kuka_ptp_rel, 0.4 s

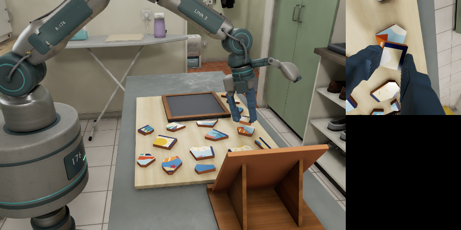R joints -8 46 78 -11 43 125, 743 71 937, 25 -9 -96, 91 -32 26, 35. Torso joints 178. Base. Camera 599 -777 1355, -11 89 -44, 99 12 -2

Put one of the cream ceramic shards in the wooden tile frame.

PTP_REL {A1 -8.94, A2 -2.50, A3 4.93, A4 0.46, A5 -2.56, A6 -2.66}
GRIP(31.7)
